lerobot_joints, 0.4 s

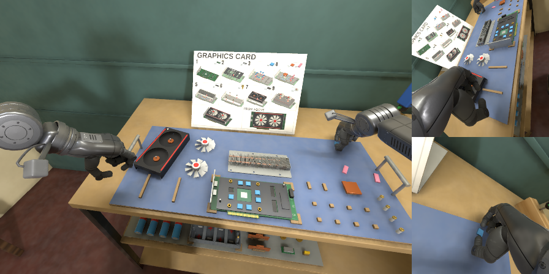R joints 87 39 -89 51 65 -49 38, 712 -388 6, 0 0 -100, 96 -28 0, 12, tips 17 28 107, 18 65 108, 6 44 74, -10 41 66, -22 40 59. L joints 69 84 -55 123 99 -60 -14, 406 287 122, 0 0 -100, -64 77 0, 10, tips 17 -29 107, 18 -65 108, 7 -43 74, -10 -40 66, -22 -39 60. Torso joints 205. Base. Camera 147 13 515, 73 12 -68, 14 -99 -2
{"right_j1.pos": 87.5, "right_j2.pos": 39.2, "right_j3.pos": -89.3, "right_j4.pos": 50.8, "right_j5.pos": 65.5, "right_j6.pos": -49.1, "right_j7.pos": 37.9, "right_grip.pos": 12, "right_thumb_x.pos": 17.5, "right_thumb_y.pos": 28.1, "right_thumb_z.pos": 106.7, "right_index_x.pos": 17.8, "right_index_y.pos": 65.4, "right_index_z.pos": 107.6, "right_middle_x.pos": 6.0, "right_middle_y.pos": 43.9, "right_middle_z.pos": 74.2, "right_ring_x.pos": -9.9, "right_ring_y.pos": 40.6, "right_ring_z.pos": 65.9, "right_little_x.pos": -21.6, "right_little_y.pos": 39.6, "right_little_z.pos": 59.2, "left_j1.pos": 68.7, "left_j2.pos": 83.7, "left_j3.pos": -55.4, "left_j4.pos": 122.7, "left_j5.pos": 98.8, "left_j6.pos": -60.1, "left_j7.pos": -13.6, "left_grip.pos": 10, "left_thumb_x.pos": 17.4, "left_thumb_y.pos": -29.2, "left_thumb_z.pos": 106.6, "left_index_x.pos": 17.5, "left_index_y.pos": -64.6, "left_index_z.pos": 107.7, "left_middle_x.pos": 6.6, "left_middle_y.pos": -43.0, "left_middle_z.pos": 73.9, "left_ring_x.pos": -10.2, "left_ring_y.pos": -40.4, "left_ring_z.pos": 65.8, "left_little_x.pos": -21.6, "left_little_y.pos": -38.8, "left_little_z.pos": 59.8, "t1.pos": 204.7, "forward.pos": 0.0, "left.pos": 0.0, "turn_left.pos": 0.0}

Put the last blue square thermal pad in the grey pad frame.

{"right_j1.pos": 87.3, "right_j2.pos": 39.0, "right_j3.pos": -89.3, "right_j4.pos": 50.5, "right_j5.pos": 65.5, "right_j6.pos": -48.9, "right_j7.pos": 37.8, "right_grip.pos": 4, "right_thumb_x.pos": 17.4, "right_thumb_y.pos": 33.1, "right_thumb_z.pos": 106.6, "right_index_x.pos": 17.9, "right_index_y.pos": 60.3, "right_index_z.pos": 108.5, "right_middle_x.pos": 5.8, "right_middle_y.pos": 43.5, "right_middle_z.pos": 73.7, "right_ring_x.pos": -9.9, "right_ring_y.pos": 40.6, "right_ring_z.pos": 66.1, "right_little_x.pos": -21.2, "right_little_y.pos": 39.8, "right_little_z.pos": 58.4, "left_j1.pos": 68.7, "left_j2.pos": 83.6, "left_j3.pos": -55.4, "left_j4.pos": 122.6, "left_j5.pos": 98.8, "left_j6.pos": -60.2, "left_j7.pos": -13.5, "left_grip.pos": 10, "left_thumb_x.pos": 17.4, "left_thumb_y.pos": -28.9, "left_thumb_z.pos": 106.7, "left_index_x.pos": 17.3, "left_index_y.pos": -64.5, "left_index_z.pos": 107.6, "left_middle_x.pos": 6.6, "left_middle_y.pos": -43.1, "left_middle_z.pos": 74.0, "left_ring_x.pos": -10.2, "left_ring_y.pos": -40.4, "left_ring_z.pos": 65.1, "left_little_x.pos": -20.5, "left_little_y.pos": -38.7, "left_little_z.pos": 59.2, "t1.pos": 204.6, "forward.pos": 0.0, "left.pos": 0.0, "turn_left.pos": 0.0}
